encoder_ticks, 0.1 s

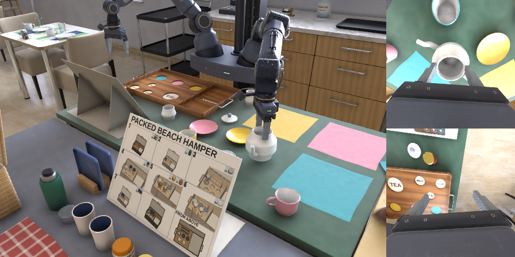R joints 27 26 0 83 -20 63 -29, 461 -457 223, 0 0 -100, 18 -98 0, 110. L joints 26 63 -1 31 -18 77 -69, 613 500 135, 0 0 -100, -71 -70 0, 71. Torso joints 575. Base. Camera 1486 924 711, -66 -56 -51, -63 77 -3
2355,2346,2053,2990,1820,2765,1720,110,2341,2760,2039,2405,1847,2928,1264,71,575,0,0,2048

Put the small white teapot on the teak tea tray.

2355,2347,2053,2990,1820,2764,1720,110,2340,2758,2039,2403,1847,2932,1264,61,575,0,0,2048
